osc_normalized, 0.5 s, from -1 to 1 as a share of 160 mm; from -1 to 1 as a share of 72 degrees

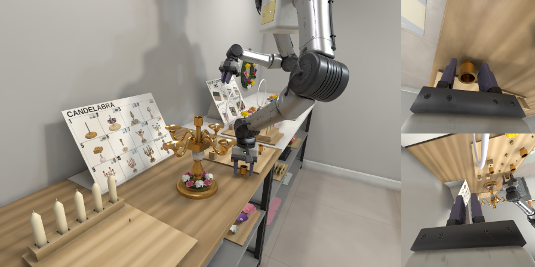R 222 -255 301, 28 49 -82, -86 50 0, 15. L 175 250 28, 0 0 -100, 97 -23 0, 46. Base. Camera 333 1071 473, 1 -94 -34, -100 -2 2

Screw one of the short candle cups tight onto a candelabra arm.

[0.000, 0.000, 0.000, 0.000, 0.000, 0.000, 0.69, 0.000, -0.001, -0.025, -0.001, 0.001, 0.003, 0.06, 0.000, 0.000, 0.000]
